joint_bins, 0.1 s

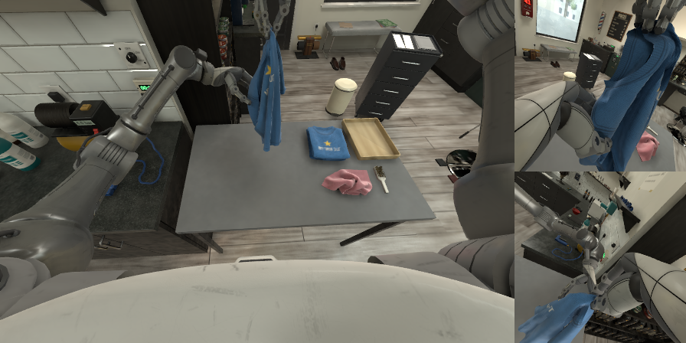R joints 94 51 -60 85 116 -70 -21, 689 -65 494, 0 7 -100, 21 98 7, 0, tips 17 40 135, 26 53 136, 10 58 138, -11 51 132. L joints 53 31 -30 90 93 -64 31, 674 -16 314, -47 -67 -57, -82 58 0, 37, tips 14 -24 134, 25 -77 136, 6 -77 135, -11 -78 131. Torso joints 816. Base. Camera 127 -4 681, 54 -3 -84, -5 -100 0

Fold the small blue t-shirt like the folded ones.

128 128 128 128 128 128 128 0 128 128 128 128 128 128 128 128 128 128 128 128 128 128 128 128 128 128 128 73 128 127 128 128 130 128 128 129 128 128 129 128 128 128 128 128
